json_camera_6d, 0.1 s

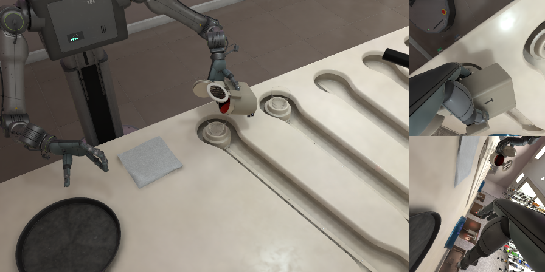R -409 135 1357, 48 77 -42, 87 -36 34, 114, tips 18 -13 147, 25 124 148, 5 125 149, -15 125 145, -33 123 122. L 118 -175 1687, 46 80 -38, 41 -57 -71, 74, tips 18 -8 148, 25 -100 149, 5 -101 149, -14 -101 145, -33 -97 130. Camera 1251, 0 -68 -73
{"right": {"position": [-0.409, 0.135, 1.357], "rotation": [-0.108, 0.529, 0.842, 0.869, -0.361, 0.338], "gripper": 0.114, "thumb": [0.018, -0.013, 0.147], "index": [0.025, 0.124, 0.148], "middle": [0.005, 0.125, 0.149], "ring": [-0.015, 0.125, 0.145], "little": [-0.033, 0.123, 0.122]}, "left": {"position": [0.118, -0.175, 1.687], "rotation": [0.788, -0.173, 0.591, 0.409, -0.571, -0.712], "gripper": 0.074, "thumb": [0.018, -0.008, 0.148], "index": [0.025, -0.100, 0.149], "middle": [0.005, -0.101, 0.149], "ring": [-0.014, -0.101, 0.145], "little": [-0.033, -0.097, 0.130]}}

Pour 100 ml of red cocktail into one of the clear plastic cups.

{"right": {"position": [-0.409, 0.134, 1.357], "rotation": [-0.107, 0.530, 0.841, 0.869, -0.361, 0.338], "gripper": 0.114, "thumb": [0.018, -0.013, 0.147], "index": [0.025, 0.124, 0.148], "middle": [0.005, 0.125, 0.149], "ring": [-0.015, 0.125, 0.145], "little": [-0.033, 0.123, 0.122]}, "left": {"position": [0.115, -0.178, 1.682], "rotation": [0.806, -0.243, 0.540, 0.333, -0.568, -0.753], "gripper": 0.059, "thumb": [0.014, -0.042, 0.144], "index": [0.024, -0.080, 0.147], "middle": [0.005, -0.089, 0.147], "ring": [-0.014, -0.095, 0.145], "little": [-0.033, -0.097, 0.130]}}
